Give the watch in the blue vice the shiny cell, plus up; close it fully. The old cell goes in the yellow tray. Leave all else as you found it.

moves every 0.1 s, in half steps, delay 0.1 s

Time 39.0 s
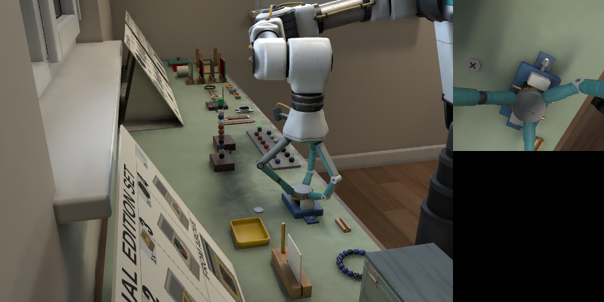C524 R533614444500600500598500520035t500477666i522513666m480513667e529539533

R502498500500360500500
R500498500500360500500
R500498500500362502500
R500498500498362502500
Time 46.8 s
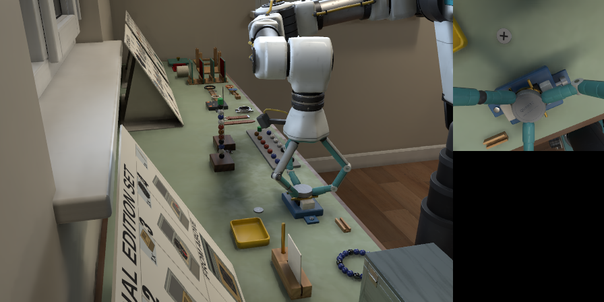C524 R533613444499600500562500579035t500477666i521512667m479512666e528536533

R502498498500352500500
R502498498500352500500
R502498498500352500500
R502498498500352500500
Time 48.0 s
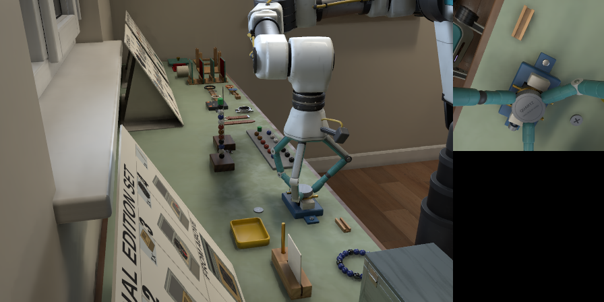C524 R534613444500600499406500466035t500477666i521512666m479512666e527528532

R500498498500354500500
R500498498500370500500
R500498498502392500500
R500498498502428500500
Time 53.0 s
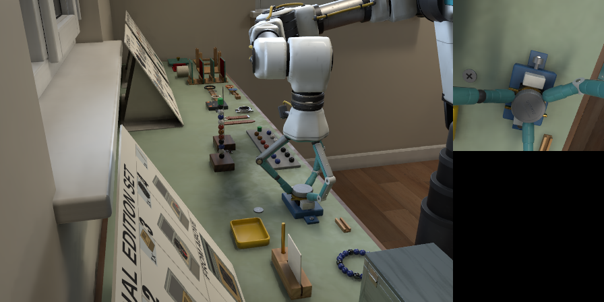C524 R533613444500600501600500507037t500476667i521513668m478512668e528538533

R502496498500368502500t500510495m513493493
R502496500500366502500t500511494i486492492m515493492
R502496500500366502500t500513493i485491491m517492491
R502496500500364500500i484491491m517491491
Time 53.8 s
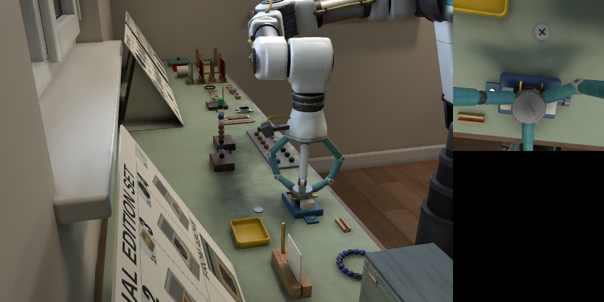C524 R533614444499600500511500599035t500477666i521512667m479511667e528534532

R502496500500364500500
R502496500500364500500
R502496500500366500500
R502496500500366500500
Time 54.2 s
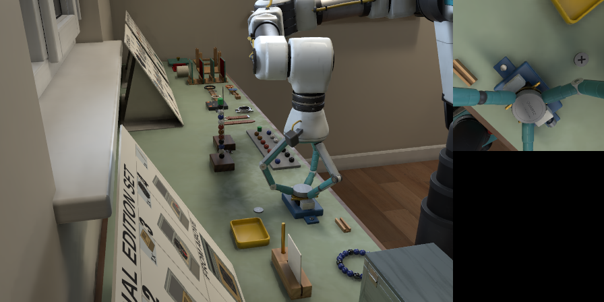C524 R533614444500600499439500580035t500477666i521512667m479511667e527531532

R502496500500364500500
R502496500500364500500m518492491
R502496498500364500500
R502496498500364498500
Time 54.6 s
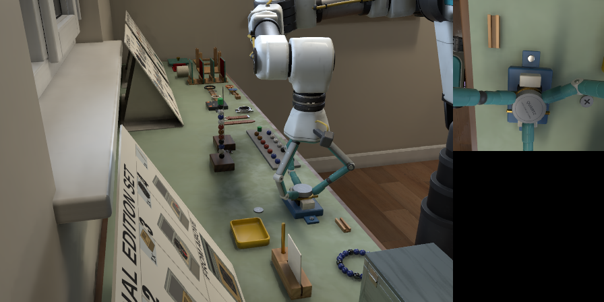C524 R534613444500600499400500507035t500477666i521512667m479512667e527529532

R500496498500364500500
R500496498500364500500
R500496498500368500500
R502496498500380500500
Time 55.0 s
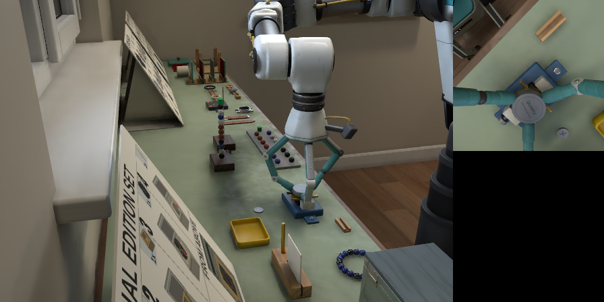C524 R534613444500600499417500444035t500477666i521512667m479512667e527528532

R502496498500398500500
R502496498500430500500
hold
hold
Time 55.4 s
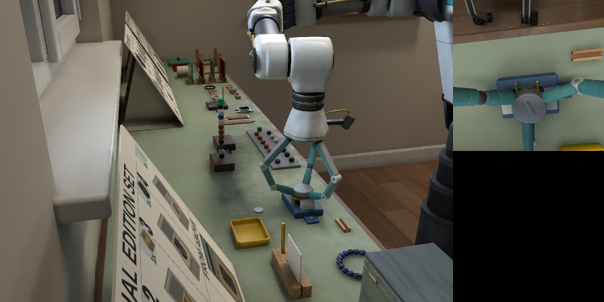C524 R534613444501600499462500407035t500477666i521512667m479512667e527527532

hold
hold
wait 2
R502496498502502500500t500509496i487493494m514494493
R502496496502510500500t500503499i495498498m505498498
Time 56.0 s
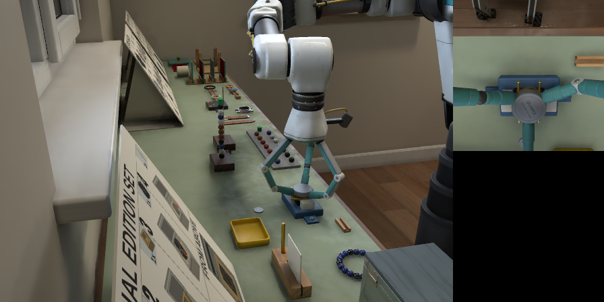C524 R534613444501600500468500405035t500477666i521512667m479512667e527527532

R502496496502534500500t500499500i500500501m500500501
R502496498500562500500i501501500m499500500
R502498498500594500500t500499499i501501500m499501500
R502498498500620500500t500499499i502502499m499501499
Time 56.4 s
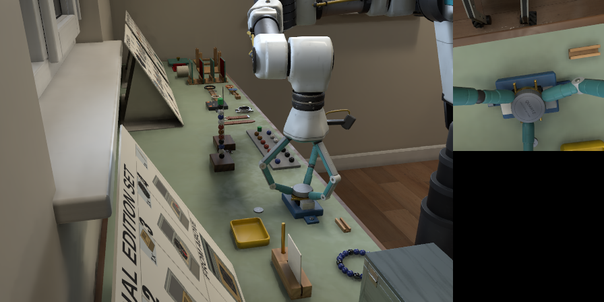C524 R534613444501600500443500418039t500474666i523512667m478513667e527527532

R502498498500636500500t500498499i502502499m498501499
R502498498500644500500t500498500i502501500m498501500
R502498500500646500500
R502498500500646500500t500499501
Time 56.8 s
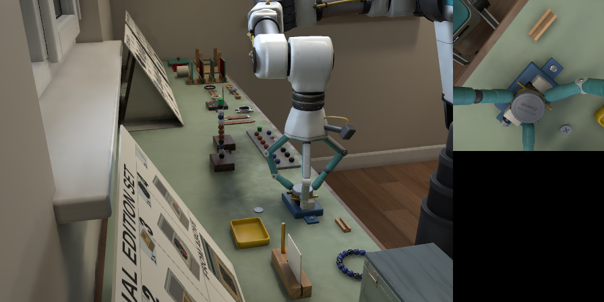C524 R534613444501600499402500481044t500472666i525514667m476514667e527529532

R500498500500646500500t500499501i501501500m499500500
R500498500500646500500t500499501
R502498500500648500500
R502498498500648500500
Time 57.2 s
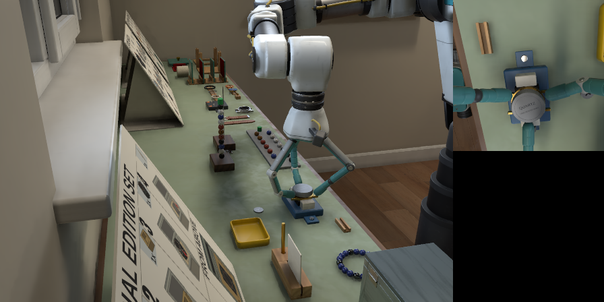C524 R533613444500600499419501558046t500471667i526515667m475514667e527531533

R502498498500646500500
R502498498502646500500
R502498498502646500500
R502498498500646500500
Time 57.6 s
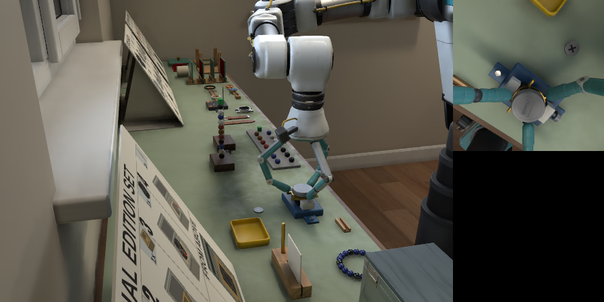C524 R533613444500600500487500599046t500471667i526515667m475514667e527533532

R502498498500646500500
R502500498500648500500
R502500498500648500500
R502500498502648500500
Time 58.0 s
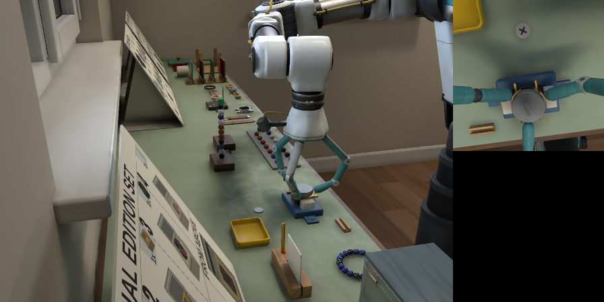C524 R533613444499600500564501577046t500471667i526515667m475514667e528536533

R502500498502646500500
R502498498500646500500
R502498498500646500500e502512500
R502498498500644500500
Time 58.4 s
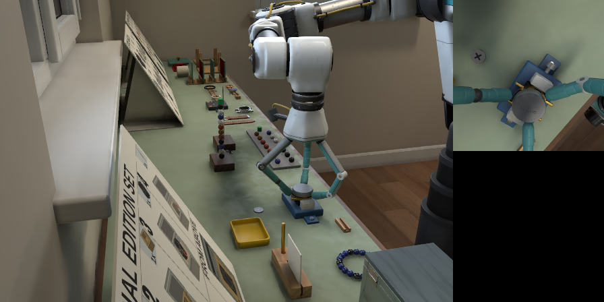C524 R533613444500600500600500507046t500471667i526515667m475514667e528538533

R502498498502630500500
R502498498502608500500
R502498498500570500500
R502498498500538500500
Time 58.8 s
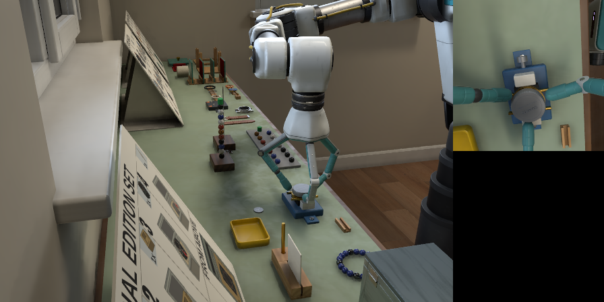C524 R533613444500600501584500446046t500471667i526515667m475514667e529540533

hold
hold
hold
hold
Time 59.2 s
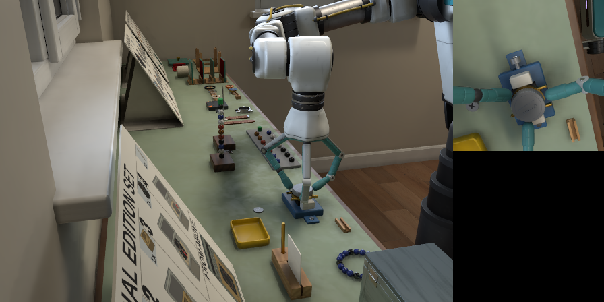C524 R533613444501600501580500441046t500471667i526515667m475514667e529540533

R502498500500496500500t500504500i496498500m504498500
R502498500500488502500
R502498500500466502500t500504500i496498500m504498500
R502498498500438500500t500499500i496498500m504498500
R502498498500408500500t500502499i498498499m503499499
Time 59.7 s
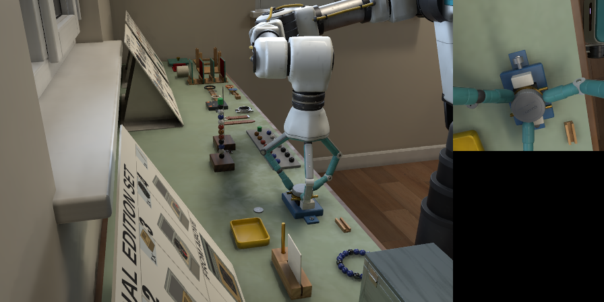C524 R533613444500600501589500454038t500474667i522513667m478512667e529540533

R500498498500384500500t500508496i492495496m509495495
R500498500500370500500t500514493i486491492m515492492
R502498500500364500500i485491492m515492492
R502498500500362500500t500513493i484490491m517491491
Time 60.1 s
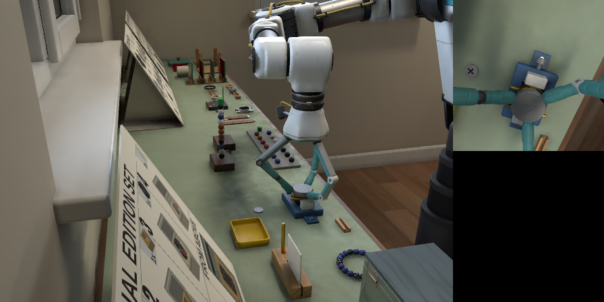C524 R533613444500600500600500510035t500476666i521513667m479511666e528538533

R502498500500362502500t500513494
R502498500500362502500
R502498500500360502500
R502498498500360500500
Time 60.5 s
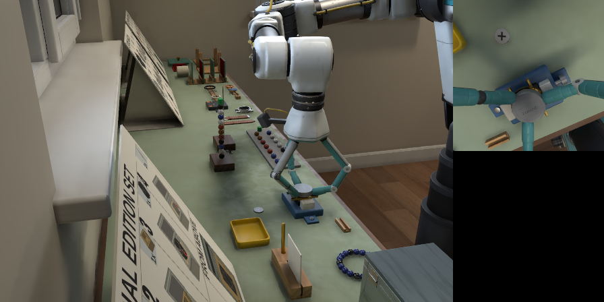C524 R533613444499600500557500582035t500476666i521513666m479511666e528534532

R502498498500360500500
R502498498500362500500
R502498500500362500500
R502498500500362500500
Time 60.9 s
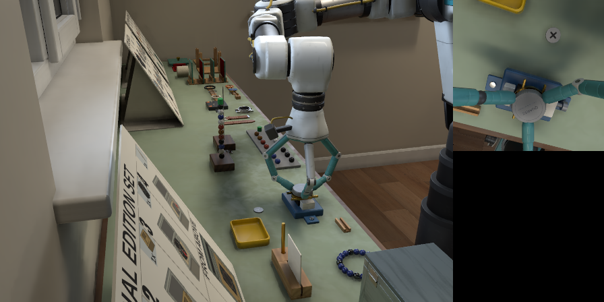C524 R533613444499600500493500600035t500477666i521513666m479511666e527532532

R502498500500360500500
R502498498498360500500
R502498498498360500500
R500498498500360500500
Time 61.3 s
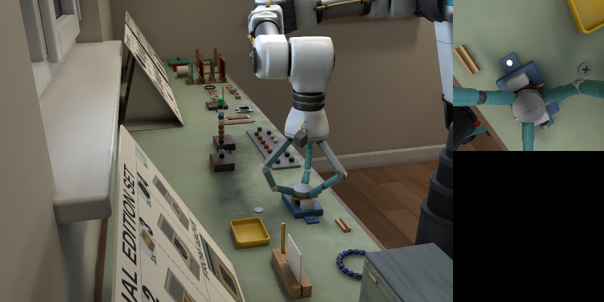C524 R533613444500600499425500566035t500477666i521513666m479511666e527530532

R500498498500362500500m517492492
R500498498500362500500
R500496498500362500500
R502496498500360500500
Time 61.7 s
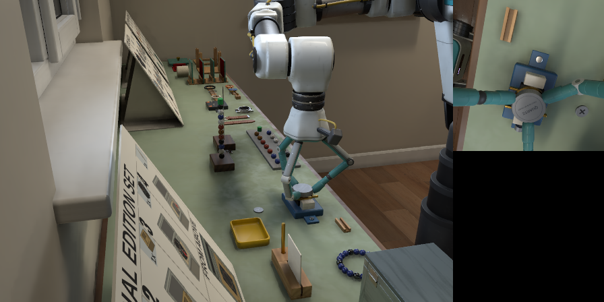C524 R533613444500600499400500495035t500476666i521513666m479512666e527529532

R502496498500362500500
R502494498500376498500
R502494500502396498500
R502494500502430500500
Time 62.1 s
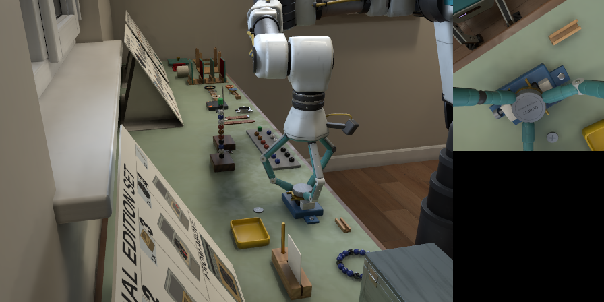C524 R534613444501600499434500425035t500477665i521513666m480512666e527527532

Rt500511495i483490490m517492491
hold
R502498498500496500500t500507498i487493494m512495495
R502498498i488493494
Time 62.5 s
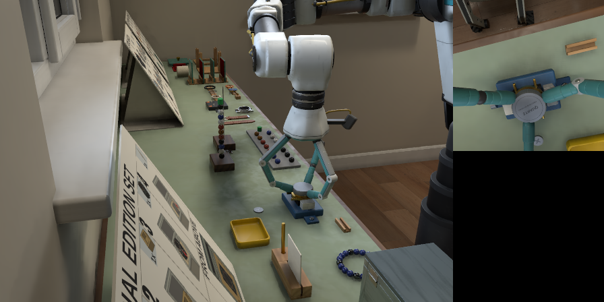C524 R533613444501600500447500415035t500477666i522512667m480512666e527526532

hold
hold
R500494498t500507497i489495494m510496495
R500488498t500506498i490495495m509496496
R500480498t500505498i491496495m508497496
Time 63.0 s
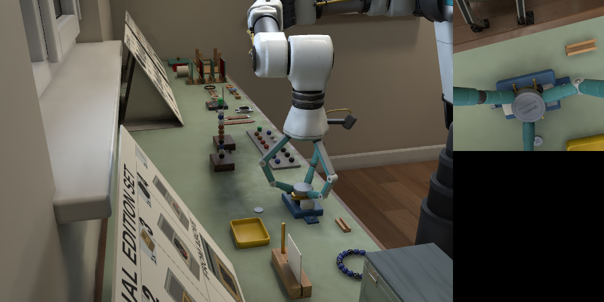C524 R534612444501600500447500415036t500476666i522512667m480512666e527526532

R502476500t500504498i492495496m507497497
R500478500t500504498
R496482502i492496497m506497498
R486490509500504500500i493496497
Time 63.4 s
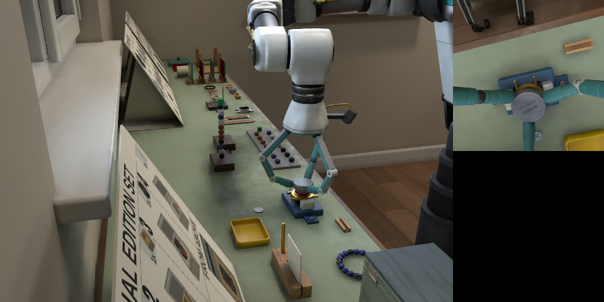C524 R533609444501600500447500415036t500475667i521513666m480512666e526524532

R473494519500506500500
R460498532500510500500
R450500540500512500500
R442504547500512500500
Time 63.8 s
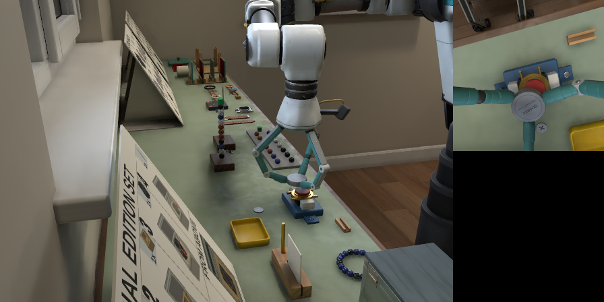C524 R528608448501600500444500417036t500475667i521513666m480512666e526524537

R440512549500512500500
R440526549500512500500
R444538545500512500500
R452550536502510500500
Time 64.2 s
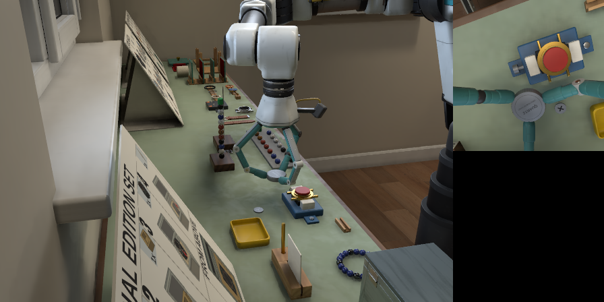C524 R518611456501600499439500421036t500475667i521513666m480512666e527526544

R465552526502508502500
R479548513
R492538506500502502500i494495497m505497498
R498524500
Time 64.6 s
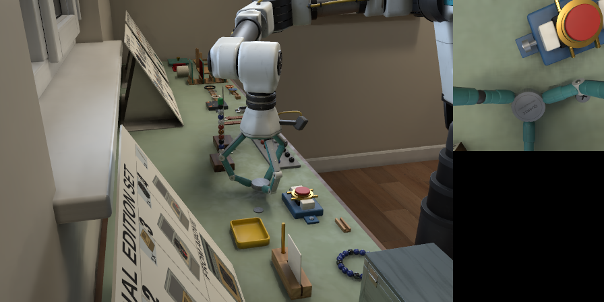C524 R513619460501600500436501424036t500475667i521513666m480512666e527529546

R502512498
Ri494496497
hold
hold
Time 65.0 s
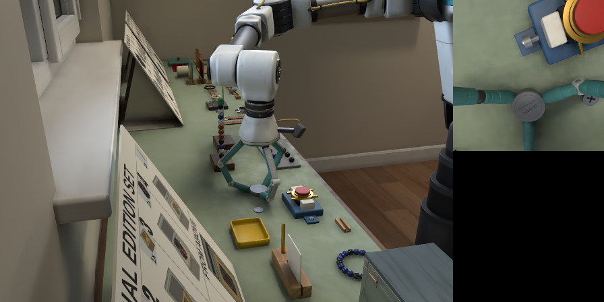C524 R512622460501600500435500424036t500475666i521513666m480512667e527531546

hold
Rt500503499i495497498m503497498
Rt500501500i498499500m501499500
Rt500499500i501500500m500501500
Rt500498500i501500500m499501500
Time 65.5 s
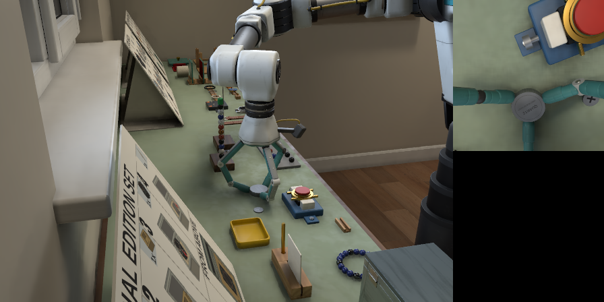C524 R512622460501600500435500424037t500475666i521513667m479512667e527531546

Rt500498500i502500500m499501500
Rt500497500i502501500m498501500
Ri502501500m498501500
Rt500497501
hold
R502492498t500498501
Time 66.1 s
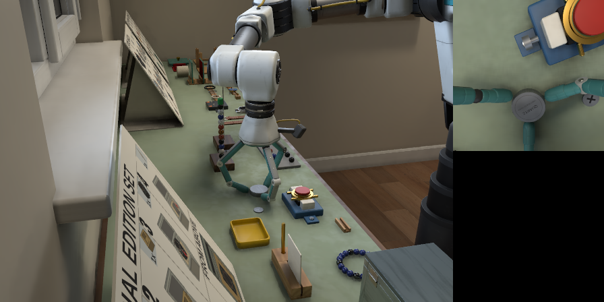C524 R513622460501600500435500424044t500472666i525515667m477514667e527531546

R502482498
R508466492
R517454487m498501500
R531446477i501500500
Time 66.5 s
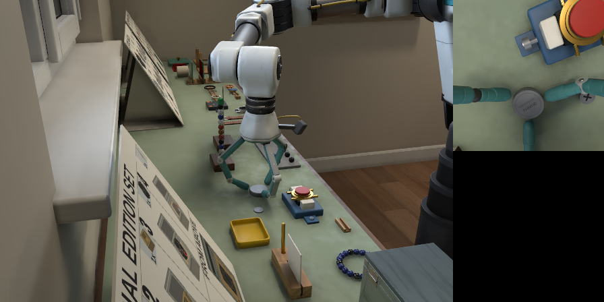C524 R513619460501600500435500424045t500470667i525515667m476514667e527530546

R544446468
R556454459
R563466449
R567478447
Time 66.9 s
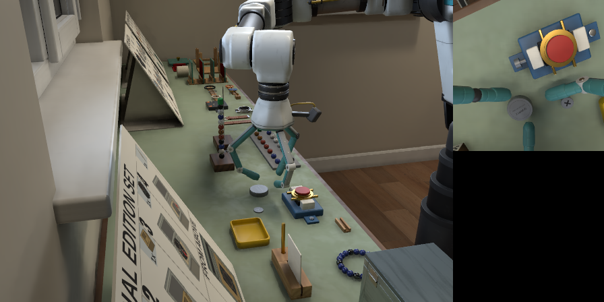C524 R521610454500600500435500424047t500470667i526515667m475515667e526525542

R567488447
R562496453
R552502460
R537506474
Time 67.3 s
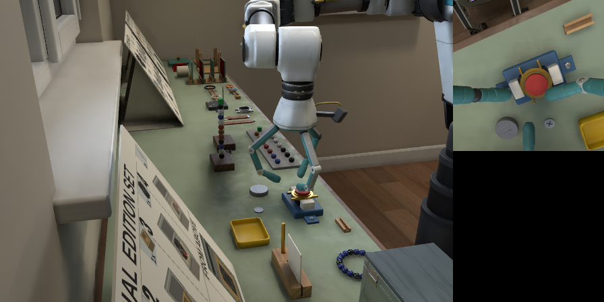C524 R530609447500600500435500424047t500470667i526515667m475515667e526525536

R523506485
hold
hold
hold
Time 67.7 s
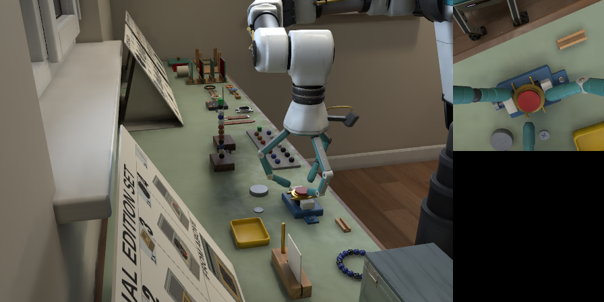C524 R534610444501600500435500424047t500470667i526515667m475515667e527526532

hold
R500502498t500501500i499500500m501499500
R500506496t500504499i496498499m504497499
R500510496t500501500i499500500m500499500
R502512498t500504499i496497499m504497499
R502510498t500500501i501500501m499501501
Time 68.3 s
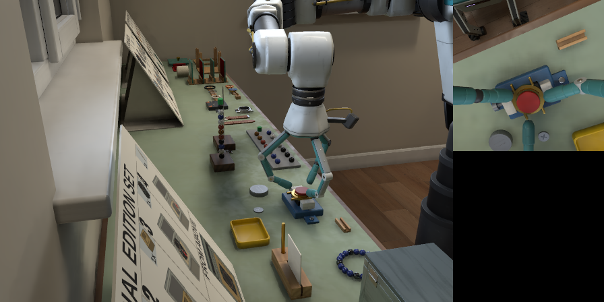C524 R533612444501600500435500424042t500472667i523514667m476513667e527527532

R502508500
hold
Rt500499500
hold
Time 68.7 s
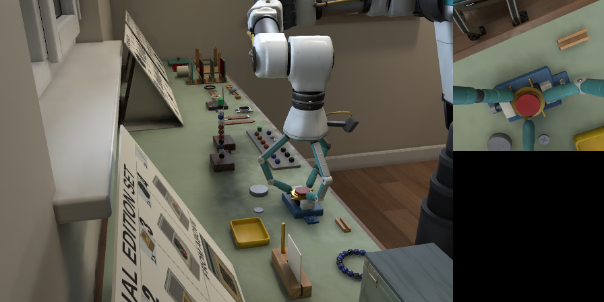C524 R533613444501600500435500424042t500473668i524513667m476514667e527527532

hold
Rt500506500i495498500m505497500
Rt500512500i490495500m510494500
Rt500508500i494497500m506496500
Rt500503498i496497498m504497498
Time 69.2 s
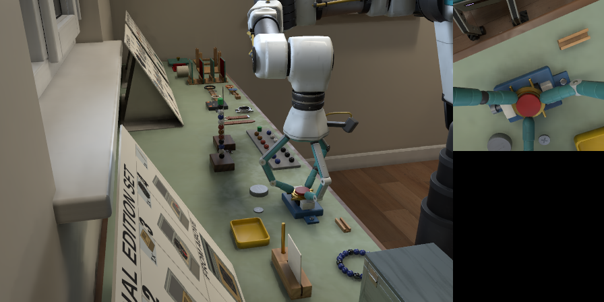C524 R533613444501600500435500424028t500480668i518511668m482510668e527527532

Rt500506496i492495495m508495495
Rt500510493i487492492m513493492
R502498498i486492492m513493492
hold
hold
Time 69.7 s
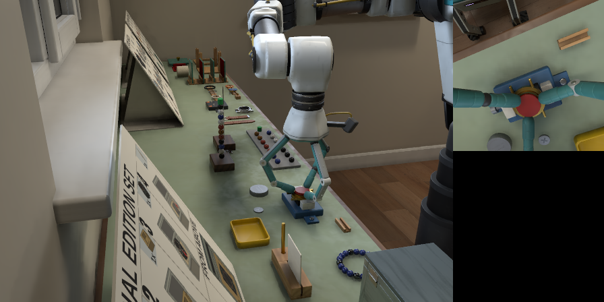C524 R533613444501600500435500424024t500485663i518510667m482510667e527527532

Rt500504500
hold
hold
R502498500
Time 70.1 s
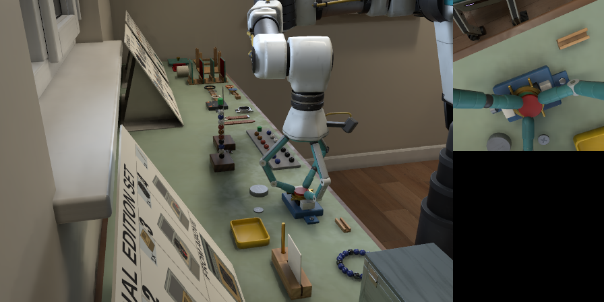C524 R533613444501600500435500424022t500485664i517509666m483509666e527527532

Rt500505497i487495494m512494494
R502498500
R502496500
hold
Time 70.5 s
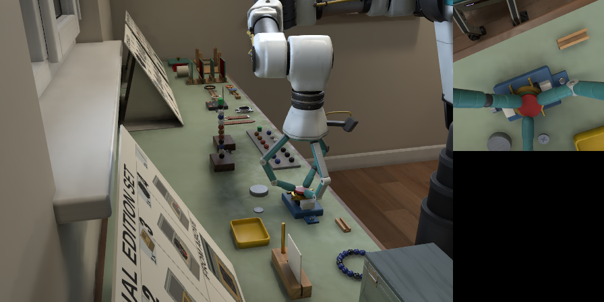C524 R533613444501600500435500424022t500485664i517509666m483509666e527527532

R502494498
R502492498t500506496i489496495
R502488498
R502484498
